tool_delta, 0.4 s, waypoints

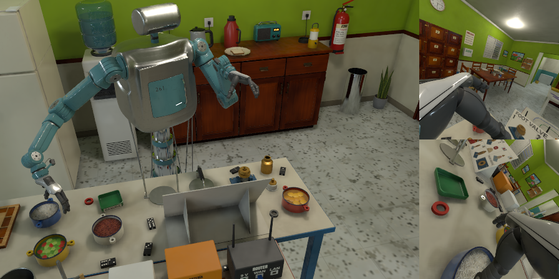R -677 1019 1067, -7 99 -16, 83 -3 -56, 96, tips 15 -27 114, 21 120 115, 4 121 116. L 130 639 1332, -7 50 -87, -98 14 17, 96, tips 15 12 123, 21 -106 124, 4 -106 125. Base. Camera 1097, -1 54 84, 100 2 0

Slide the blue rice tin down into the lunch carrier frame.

R495495493500503535500t500500501i500500500m500500500 L500500500 B500500500
